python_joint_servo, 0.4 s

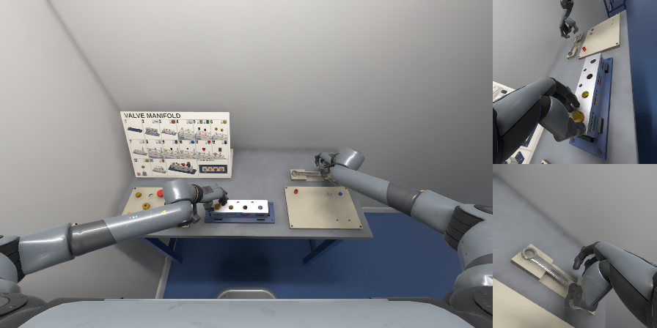R joints 35 57 -66 76 35 -29 53, 638 -349 62, -1 0 -100, 100 0 -1, 16, tips 18 24 107, 26 69 109, 6 44 75, -13 40 66. L joints 23 59 -67 114 33 -33 20, 450 119 74, -1 0 -100, -64 77 0, 31, tips 16 -23 123, 26 -70 124, 6 -70 124, -13 -40 67. Torso joints 867. Base. Head 0 52. Camera 125 1 752, 62 0 -78, 0 -100 0
right.servo_j([0.610, 0.987, -1.151, 1.318, 0.617, -0.503, 0.923])
right.gripper.move(0.016)
right.move_thumb(0.018, 0.024, 0.107)
right.move_index(0.026, 0.069, 0.109)
right.move_middle(0.006, 0.044, 0.075)
right.move_ring(-0.013, 0.040, 0.066)
left.servo_j([0.396, 1.035, -1.161, 1.991, 0.568, -0.581, 0.353])
left.gripper.move(0.031)
left.move_thumb(0.016, -0.023, 0.123)
left.move_index(0.026, -0.070, 0.124)
left.move_middle(0.006, -0.070, 0.124)
left.move_ring(-0.013, -0.040, 0.067)
torso.move(0.867)
base.move(0.000, 0.000, 0.000)
head.move(0.000, 0.900)

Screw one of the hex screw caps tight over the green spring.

right.servo_j([0.611, 0.986, -1.152, 1.316, 0.618, -0.503, 0.923])
right.move_middle(0.006, 0.044, 0.074)
left.servo_j([0.018, 0.628, -0.887, 1.953, -0.176, -1.098, 1.085])
left.move_index(0.025, -0.070, 0.124)
left.move_middle(0.006, -0.069, 0.124)
head.move(0.002, 0.900)
